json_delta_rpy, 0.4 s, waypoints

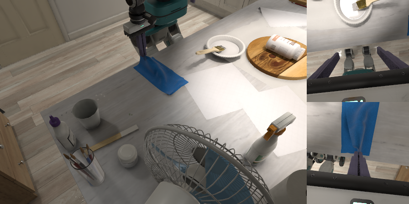R 386 -435 76, 1 3 -100, 0 -100 -3, 3. L 371 -40 223, 0 0 -100, 0 -100 0, 128. Camera 1054 -862 658, -52 37 -77, 61 79 -4

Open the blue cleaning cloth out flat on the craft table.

{"right": {"position": {"x": 0.5, "y": -69.7, "z": 14.6}, "rotation": {"roll": 4.4, "pitch": 0.4, "yaw": 0.0}, "grip": 0.04}, "left": {"position": {"x": 0.4, "y": 0.0, "z": 0.3}}}
